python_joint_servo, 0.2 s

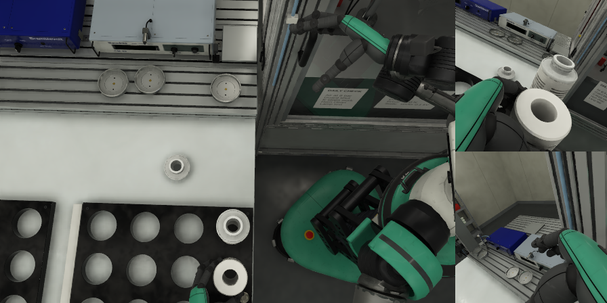R joints 98 -19 -24 92 12 -113 90, 446 121 1453, 41 73 -55, 90 -42 11, 96, tips 15 -12 123, 21 106 124, 4 106 125, -13 107 122, -28 104 102. L joints 106 123 -92 90 147 -91 -16, 245 507 1108, -10 -82 -57, -99 12 -1, 75, tips 15 -4 125, 21 -94 125, 4 -94 125, -13 -89 122, -28 -91 108. Torso joints 278. Camera 300 455 2061, 18 -17 -97, -68 -73 0
right.servo_j([1.702, -0.329, -0.410, 1.601, 0.218, -1.971, 1.570])
right.gripper.move(0.096)
right.move_thumb(0.015, -0.012, 0.123)
right.move_index(0.021, 0.106, 0.124)
right.move_middle(0.004, 0.106, 0.125)
right.move_ring(-0.013, 0.107, 0.122)
right.move_little(-0.028, 0.104, 0.102)
left.servo_j([1.845, 2.145, -1.613, 1.565, 2.572, -1.587, -0.286])
left.gripper.move(0.075)
left.move_thumb(0.015, -0.004, 0.125)
left.move_index(0.021, -0.094, 0.125)
left.move_middle(0.004, -0.094, 0.125)
left.move_ring(-0.013, -0.089, 0.122)
left.move_little(-0.028, -0.091, 0.108)
torso.move(0.278)

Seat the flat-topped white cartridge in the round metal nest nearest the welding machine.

right.servo_j([1.701, -0.328, -0.410, 1.604, 0.218, -1.972, 1.570])
left.servo_j([1.840, 2.143, -1.575, 1.569, 2.575, -1.600, -0.254])
left.gripper.move(0.061)
left.move_thumb(0.017, -0.040, 0.120)
left.move_index(0.020, -0.073, 0.126)
left.move_middle(0.004, -0.084, 0.124)
left.move_ring(-0.013, -0.084, 0.122)
